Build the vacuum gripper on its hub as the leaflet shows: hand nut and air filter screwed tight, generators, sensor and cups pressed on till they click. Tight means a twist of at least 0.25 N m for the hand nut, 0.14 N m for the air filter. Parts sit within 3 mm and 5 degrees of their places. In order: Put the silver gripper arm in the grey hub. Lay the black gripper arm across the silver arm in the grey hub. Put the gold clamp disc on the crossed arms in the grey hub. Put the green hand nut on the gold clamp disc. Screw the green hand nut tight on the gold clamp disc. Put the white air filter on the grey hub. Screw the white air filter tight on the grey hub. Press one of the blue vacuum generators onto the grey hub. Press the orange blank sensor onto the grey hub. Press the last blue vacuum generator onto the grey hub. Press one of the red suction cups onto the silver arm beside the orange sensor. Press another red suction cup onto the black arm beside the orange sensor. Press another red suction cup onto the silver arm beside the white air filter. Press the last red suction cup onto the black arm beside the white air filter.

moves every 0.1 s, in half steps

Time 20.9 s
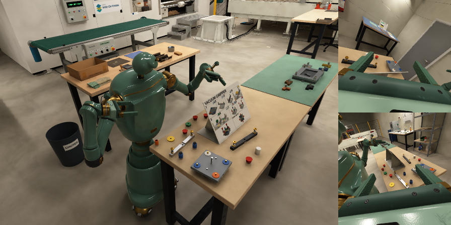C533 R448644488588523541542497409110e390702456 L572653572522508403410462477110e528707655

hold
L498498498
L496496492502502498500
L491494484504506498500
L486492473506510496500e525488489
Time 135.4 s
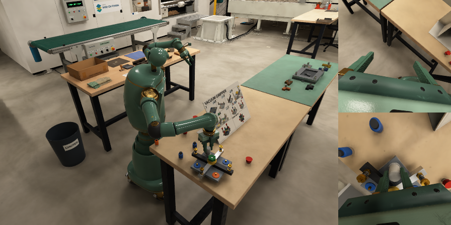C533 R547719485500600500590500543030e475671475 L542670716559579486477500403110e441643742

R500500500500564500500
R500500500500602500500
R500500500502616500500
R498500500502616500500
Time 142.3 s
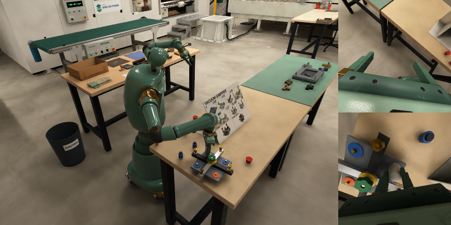C533 R547719485500600500496500600031e476680476 L542670716559579486477500403110e441643742

hold
hold
hold
R498498500500508500500
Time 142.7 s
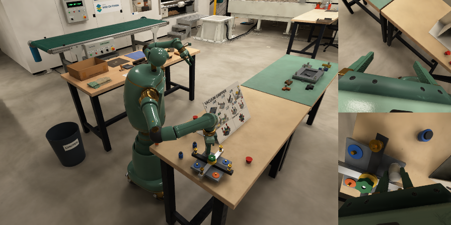C533 R547719485500600500499500600031e476680476 L542670716559579486477500403110e441643742

R498498502500520500500
R500500502500540500500
R500500502500554500500
R500500500500552500500
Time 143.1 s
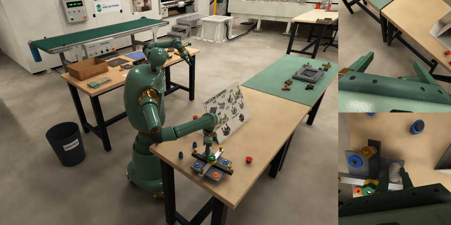C533 R547719485500600500528500596031e476681477 L542670716559579486477500403110e441643742

R498500500500540500500
R498498502500522500500
hold
hold
hold
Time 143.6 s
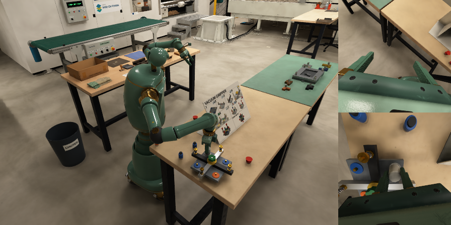C533 R547719485500600500540500591031e477681477 L542670716559579486477500403110e441643742

R500498500500502500519
hold
hold
hold
R498492500500498498500
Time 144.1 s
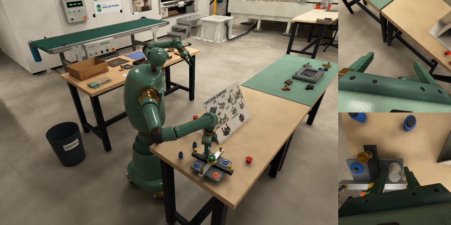C533 R547719485500600500541500591050e477681477 L542670716559579486477500403110e441643742

R498478500502490498500
R498470502502476498500
R498472504502458496500
R498476506502444492500
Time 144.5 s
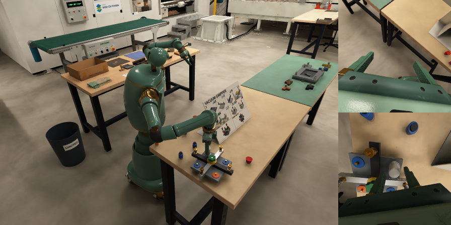C533 R547714485502600501524498597050e476679476 L542670716559579486477500403110e441643742

R494478508502438492500
R491482511502436492500
R489486513500436492500
R489492513499436490500
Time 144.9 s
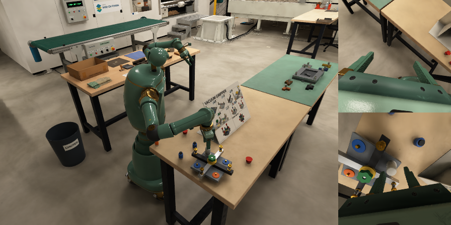C533 R545711487507600504477497597050e472675475 L542670716559579486477500403110e441643742

R489494513499436488500
R489496515497436488500
R489498515495438488500
R489500513495438488500
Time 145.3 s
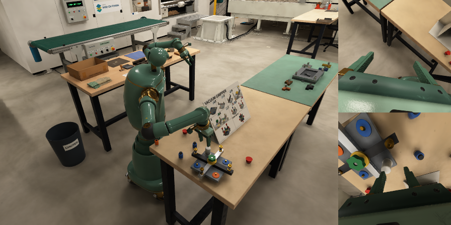C533 R543710490513599508434503575050e466671474 L542670716559579486477500403110e441643742

R489500513495436488500
R489500513495438488500
R491502513493438486500
R491504513493438486500
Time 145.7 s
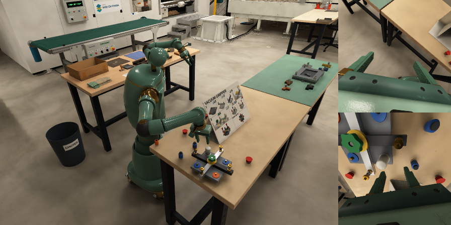C533 R540710493518598511408513537050e460666473 L542670716559579486477500403110e441643742

R491502513491438484500
R489502511491438484500
R489504511491438484500
R491504513489438485500
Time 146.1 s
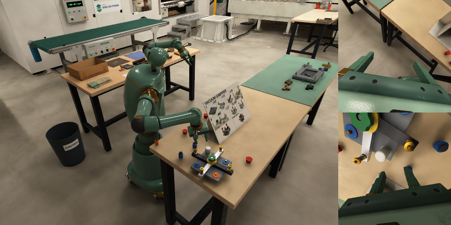C533 R538711496523596515404525490050e454659474 L542670716559579486477500403110e441643742

R491504513487438483500
R491504511487440483500
R491502511487440483500
R491502513487440483500
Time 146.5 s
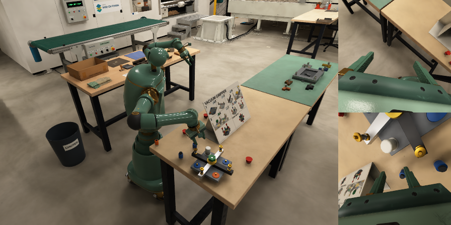C533 R536712498528594518422533446050e450654475 L542670716559579486477500403110e441643742

R489504513487440481500
R489504513485440481500
R489504513483442481500
R489504513483442479500
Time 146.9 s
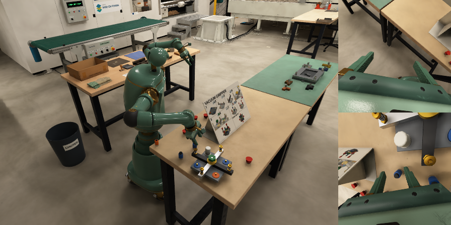C533 R534713501533592521459534415050e446651476 L542670716559579486477500403110e441643742

R489504511483442479500
R489506513481440479500
R489506515481442479500
R487506515479444477500
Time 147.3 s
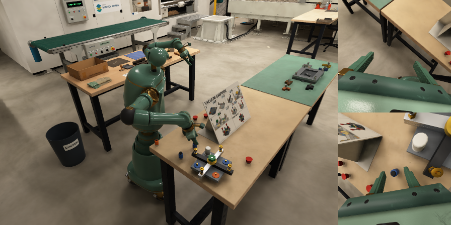C533 R532715504538589524505524403050e442648478 L542670716559579486477500403110e441643742

R485506515479444477500
R487504515481448479500
R489504513483456483500
R489506511485466487500e486504503
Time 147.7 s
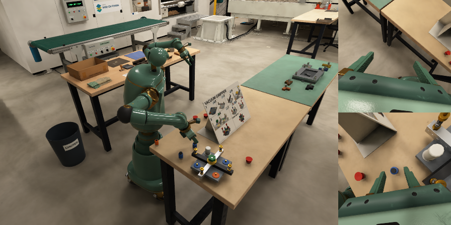C533 R529716507542587527543507410050e438647479 L542670716559579486477500403110e441643742

R490504509489476489500
R494502506496486492500
R498500504498494498500
hold
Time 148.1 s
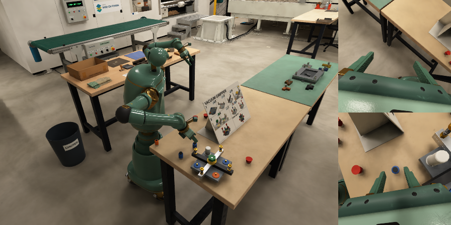C533 R528716508543586528555500416050e436647480 L541670716559579486477500403110e441643742

hold
hold
R504510504
R513524509
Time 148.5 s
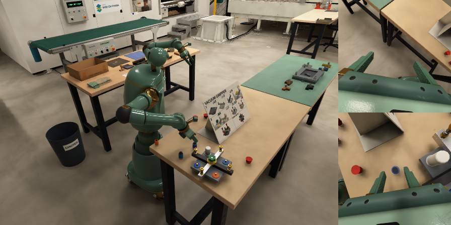C533 R528717509543586528554500416050e437648479 L541670716560579486477500403110e441643742

R517536513
R517544513
R511546509
R506544504
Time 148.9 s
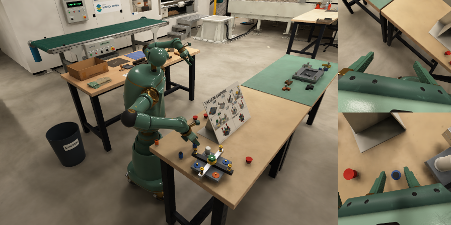C533 R531726511543586528555500416050e443652477 L542670716559579486477500403110e441643742

R502536502
R500526500
R500512500
hold
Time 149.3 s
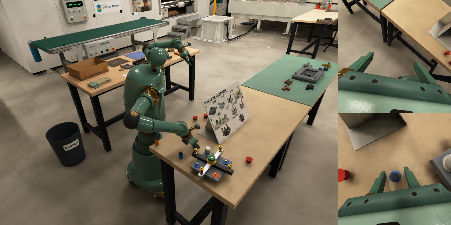C533 R532732511543586528554500416050e446654476 L542670716559579486477500403110e441643742

hold
R498498500
R498498500500498500460
R500498500500498500460
R500500500500500500460
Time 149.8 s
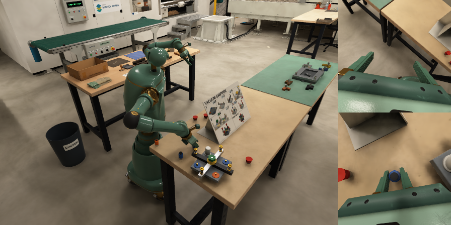C533 R532732511543586528555500417027e445654476 L542670716559579486477500403110e441643742

R500500500500500500490
R498498500500500500490
R500484500500500500490
R500468500
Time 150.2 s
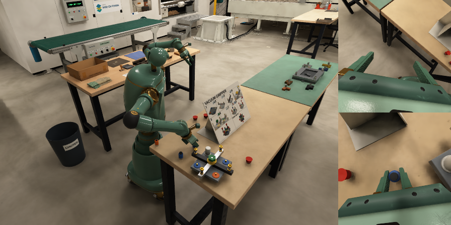C533 R532730511543586528555500416027e445654476 L542670716559579486477500403110e441643742

R500458500500502500500
R500458500
R500472500
hold
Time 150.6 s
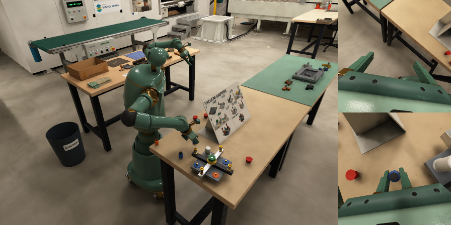C533 R532723511543586528554500416027e443651477 L542670716559579486477500403110e441643742

hold
hold
R502476496500506500500
R507450488500514500500
R522434471502522500500
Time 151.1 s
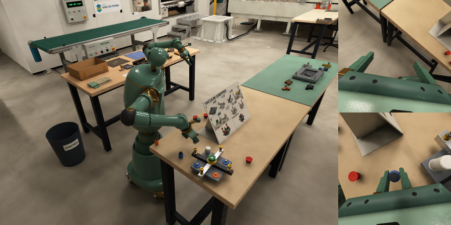C533 R533718510544586525550500413027e441649478 L542670716559579486477500403110e441643742

R537432452502530500500
R550444435500536498500e516516493
R556460427500538498500
R558474425500538500500
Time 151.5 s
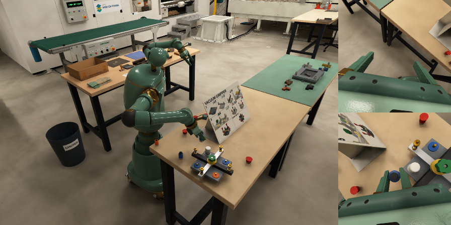C533 R543706497550586515527501404027e444652476 L542670716559579486477500403110e441643742

R558486423498538500500
R560494421498538498500
R561498418498538498500
R561512418498536500500
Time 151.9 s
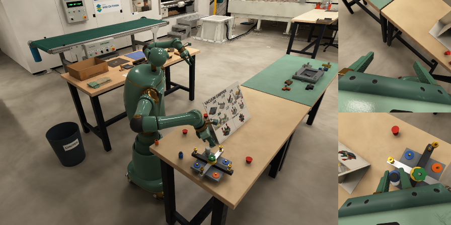C533 R556704480551586500500500400027e455661474 L542670716559579486477500403110e441643742

R556526425500534500500
R539536446498526498500
R520538469498516498500
R507530488498508500500
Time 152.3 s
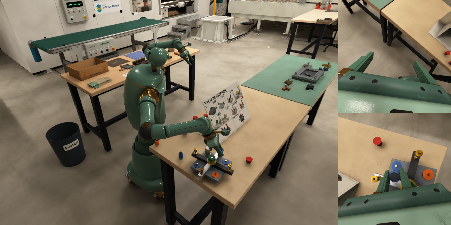C533 R564711468551586491481501402027e464671474 L542670716559579486477500403110e441643742

R502520498
hold
hold
hold
hold
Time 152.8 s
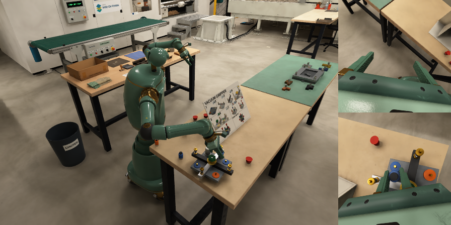C533 R565714468550586490480500402027e465672474 L542670716559579486477500403110e441643742

R500500500
hold
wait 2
R508500498
R516502495
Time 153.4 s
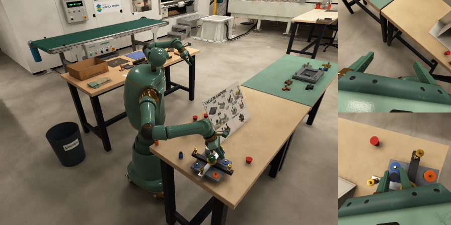C533 R566714468550586490480500402027e466673474 L541670716559579486477500403110e441643742

R524504495
R526504493
R524504495
R518502495
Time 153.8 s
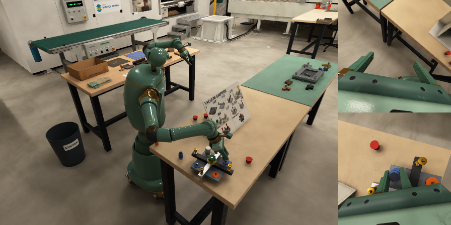C533 R571715467550586490480500402027e471678475 L542670716559579486477500403110e441643742

R510506497
R502510498
R500512500
R500512500
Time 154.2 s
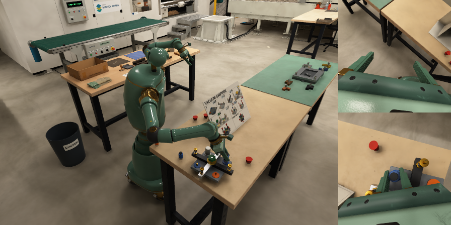C533 R572718466550586490480500402027e473679476 L542670716559579486477500403110e441643742

R500512500
R498514500
R498512500
R498510500
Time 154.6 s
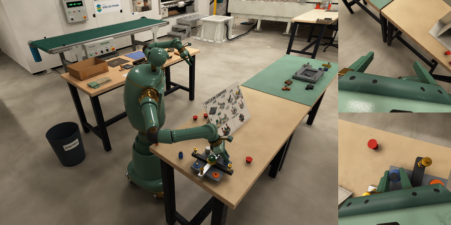C533 R572720466551586490480500402027e472680476 L542670716559579486477500403110e441643742

R498510500
hold
hold
R498502500
R498496500
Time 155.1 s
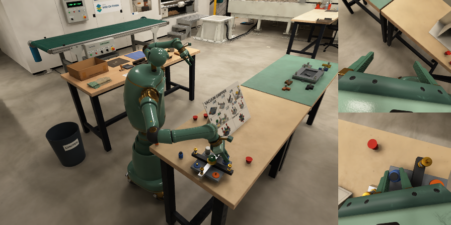C533 R572720466551586490480500402027e472680476 L542670716559579486477500403110e441643742

hold
hold
hold
R498496500500500502523
hold
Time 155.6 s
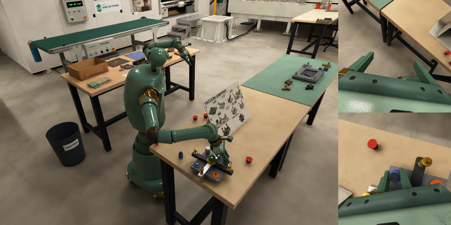C533 R572720466550586490480500402037e472680476 L542670716559579486477500403110e441643742

hold
hold
R500488500
R498468500
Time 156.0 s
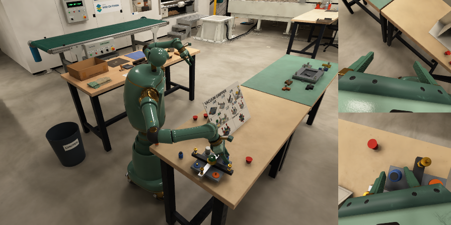C533 R572719466550586490480500402050e473680476 L542670716559579486477500403110e441643742

R498452504
R503448512500498498500
R508452532500492498500
R515456557500486498500
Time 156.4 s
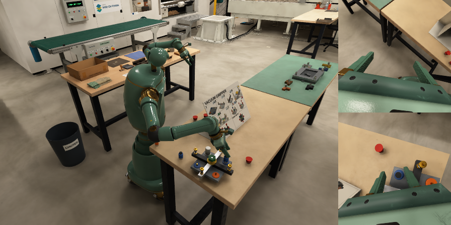C533 R573708469551586491482500402050e474678476 L542670716559579486477500403110e441643742

R521460579500482498500
R523466593500478498500
R524472599500476498500
R524474599500474498500
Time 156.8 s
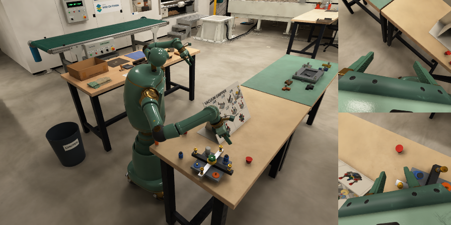C533 R578701488553585498498500400050e481679478 L542670716559579486477500403110e441643742

R526472599500474498500
R526472597500476496500
R523472595502476496500
R521474593502478498500
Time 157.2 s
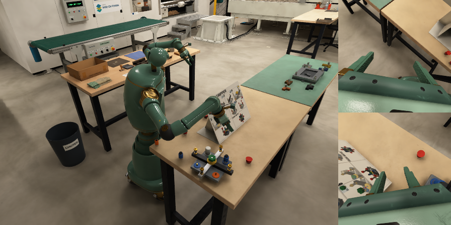C533 R583695509554584508516499401050e491680482 L542670716559579486477500403110e441643742

R519478579502484498500
R513484559500488498500
R508488540
R505492524502496500500
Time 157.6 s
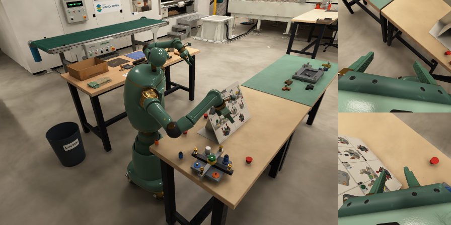C533 R586691523554583513525499403050e499679486 L542670716559579486477500403110e441643742

R503494514
hold
hold
hold
B499499500
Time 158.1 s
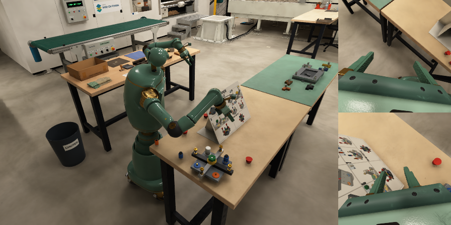C533 R586691525554583515526500403050e500679487 L542670716559579486477500403110e441643742

B497496501
B494492501
B491487501
B488483502
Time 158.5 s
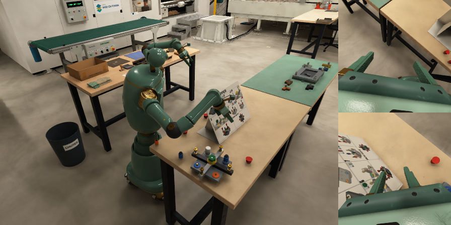C533 R584691522554583515526500404050e498679483 L539670713559579486477500403110e438643739

B486479503
B483475503
B480471503
B478468504
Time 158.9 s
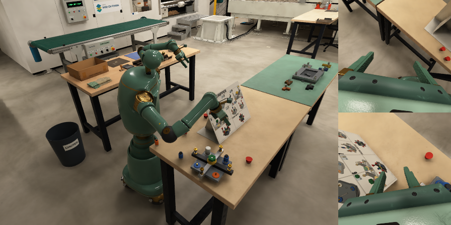C533 R577691513554583515527500404050e491679474 L530670704560579486478500402110e429643729

B476465504
B474462504
B472459505
B470457505
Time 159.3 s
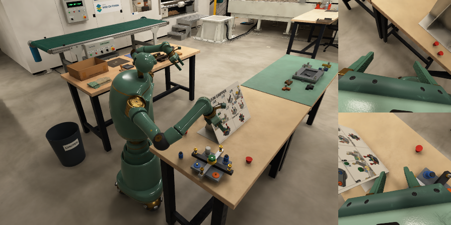C533 R566691500554583516528500404050e481679459 L517670690560579487479500402110e415643713

B470456505
B469455505
B469455505
B469455505
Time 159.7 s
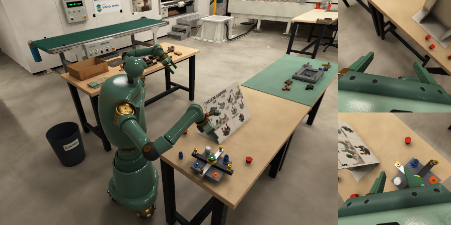C533 R553691483553583517530500405050e469679441 L501670673560579488481500402110e399643694

B469455505
B469455505
B470456505
B471459505
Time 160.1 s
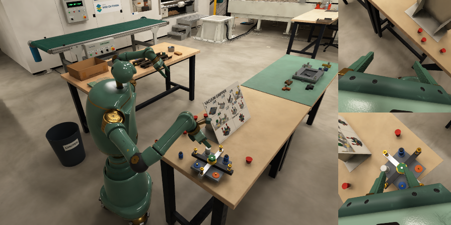C533 R541691466553583518531500405050e457679423 L485670655560579489482500402110e383643675

B473461505
B474463504
B476466504
B479469504
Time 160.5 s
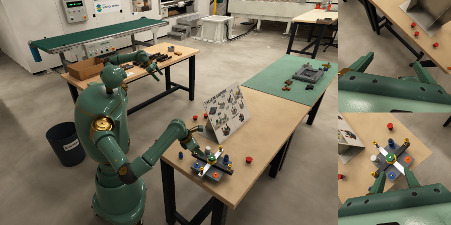C533 R530691452553583518533500405050e447679409 L473670640560579490483500401110e370643659

B481472503
B484476502
B487481502
B489485502
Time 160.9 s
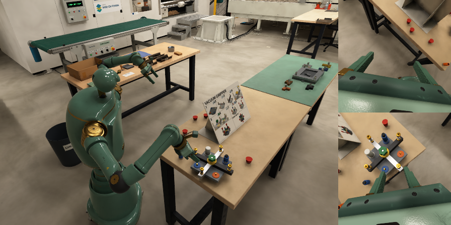C533 R524691443553583519533500406050e441679399 L465670630560579490484500401110e362643649

B492489502
B496493501
B499498499
B500502492
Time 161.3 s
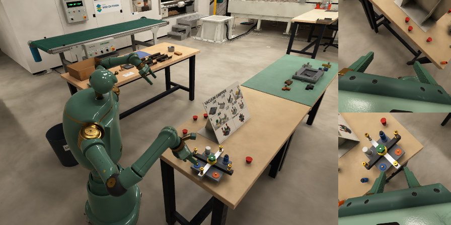C533 R522691440553583519534500406050e439679395 L462670627560579490484500401110e360643646

B501507481
B502511470
B503514459
B504517449
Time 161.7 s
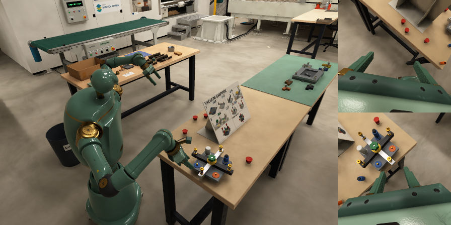C533 R516691432554583514525500403050e429679394 L472670623559579485476500403110e371643650

B505520440
B506523433
B507525427
B507526424
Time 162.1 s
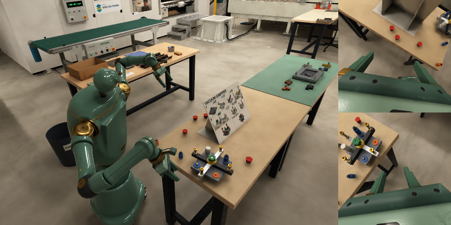C533 R499691414556583504506500400050e407679394 L493670611555579474458500409110e400643657

B507527421
B507526421
B507526423
B506525426
